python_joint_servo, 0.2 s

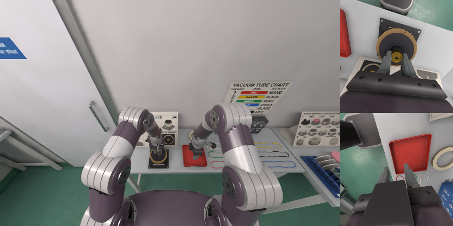R joints -6 17 36 107 0 20 -85, 381 -158 1009, 0 0 -100, 100 1 0, 42. L joints -16 31 34 93 -1 21 21, 424 88 962, 1 0 -100, -8 100 0, 29. Torso joints 832. Base. Camera 29 1 1713, 73 1 -69, 1 -100 0
right.servo_j([-0.099, 0.295, 0.622, 1.876, -0.005, 0.346, -1.480])
right.gripper.move(0.042)
left.servo_j([-0.276, 0.544, 0.596, 1.624, -0.013, 0.367, 0.372])
left.gripper.move(0.029)
torso.move(0.832)
base.move(0.000, 0.000, 0.000)

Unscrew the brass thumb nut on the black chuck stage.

right.servo_j([-0.098, 0.292, 0.624, 1.880, -0.005, 0.343, -1.482])
left.servo_j([-0.280, 0.535, 0.602, 1.637, 0.003, 0.367, 0.858])
left.gripper.move(0.001)
